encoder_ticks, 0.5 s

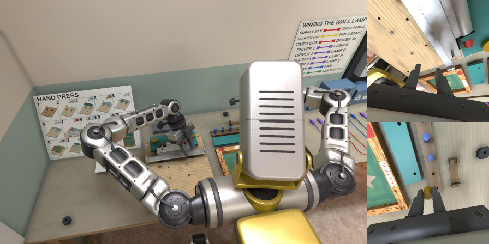R joints 107 36 -110 88 -76 81 -42, 498 -183 74, 0 -1 -100, 100 0 0, 19. L joints 114 46 -112 109 128 -76 -81, 359 127 109, -28 -29 -91, 71 -71 0, 34. Torso joints 322. Base. Camera -216 229 814, 72 -10 -68, -17 -99 -3
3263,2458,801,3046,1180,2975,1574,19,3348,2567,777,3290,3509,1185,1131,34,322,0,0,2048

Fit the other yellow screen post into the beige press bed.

3313,2416,814,3270,1197,2946,1827,10,3349,2567,777,3290,3509,1184,1131,34,322,0,0,2048
